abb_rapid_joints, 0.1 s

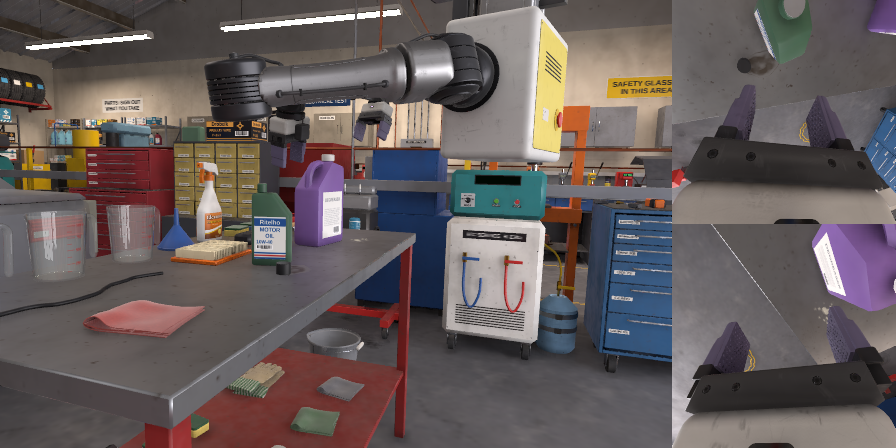R joints 125 54 -120 111 -62 65 148, 490 -233 1245, 7 33 -94, 98 -19 0, 90. L joints 75 51 -71 124 77 -86 73, 468 185 1158, 23 -19 -95, 4 -98 21, 60. Torso joints 460. Base. Camera -302 1054 1135, 58 -81 -12, -81 -58 2
T_ROB_R: MoveAbsJ [124.6,53.8,-120.4,110.6,-61.7,64.9,147.8], vmax, fine, tool0;
T_ROB_R: g_MoveTo 90.2;
T_ROB_L: MoveAbsJ [74.9,51.4,-70.7,123.7,77.3,-86.1,73.2], vmax, fine, tool0;
T_ROB_L: g_MoveTo 60.0;
Set_torso [460.1];
Set_base [0.0,0.0,0.0];

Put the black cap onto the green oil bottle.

T_ROB_L: MoveAbsJ [73.1,53.5,-72.1,124.3,77.4,-89.0,79.9], vmax, fine, tool0;
Set_base [0.0,-0.1,0.0];
